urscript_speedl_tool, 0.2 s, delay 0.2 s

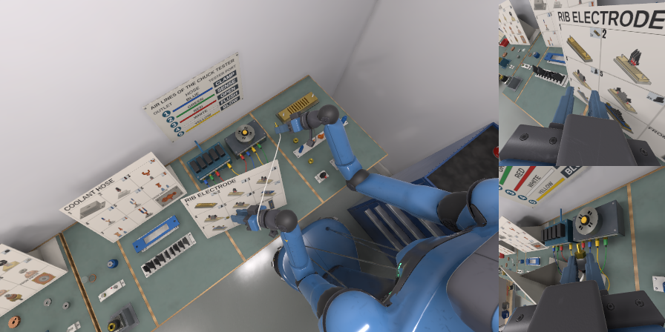R 87 895 473, -73 68 12, 60 55 58, 16. L -94 936 115, -81 56 15, 50 54 68, 27. Base. Camera 1157, -4 94 33, 100 5 0

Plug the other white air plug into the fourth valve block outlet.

speedl(in_tool([0.003, -0.001, 0.000, -0.02, -0.01, -0.01]), a=5) # right
rq_move(254) # right
speedl(in_tool([-0.055, -0.047, 0.067, 0.22, -0.18, 0.02]), a=5) # left
rq_move(181) # left
set_base([0.000, 0.000, 0.00])
